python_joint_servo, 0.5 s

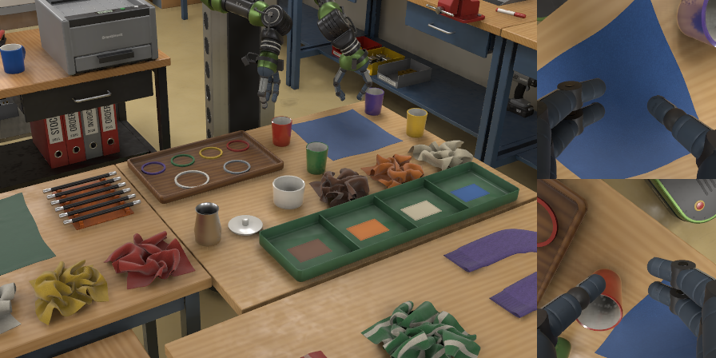R joints -32 -4 88 -39 -73 -101, 430 -78 115, 0 0 -100, -78 62 0, 35, tips 0 -27 146, 12 26 147, -12 26 147. L joints -15 -7 87 -40 -77 -91, 424 201 93, -1 0 -100, 41 91 -1, 35, tips 0 27 145, 12 -26 147, -12 -26 147. Torso joints 845. Base. Camera 2314 -736 1003, -81 29 -50, 32 95 1
right.servo_j([-0.566, -0.071, 1.542, -0.687, -1.282, -1.766])
right.gripper.move(0.035)
right.move_thumb(0.000, -0.027, 0.146)
right.move_index(0.012, 0.026, 0.147)
right.move_middle(-0.012, 0.026, 0.147)
left.servo_j([-0.259, -0.116, 1.524, -0.704, -1.344, -1.596])
left.gripper.move(0.035)
left.move_thumb(0.000, 0.027, 0.145)
left.move_index(0.012, -0.026, 0.147)
left.move_middle(-0.012, -0.026, 0.147)
torso.move(0.845)
base.move(0.000, 0.000, 0.000)

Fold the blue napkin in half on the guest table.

right.servo_j([-0.649, -0.071, 1.522, -0.627, -1.082, -2.003])
right.gripper.move(0.036)
left.servo_j([-0.191, -0.242, 1.640, -0.666, -1.087, -1.906])
left.gripper.move(0.036)
left.move_thumb(0.000, 0.027, 0.146)
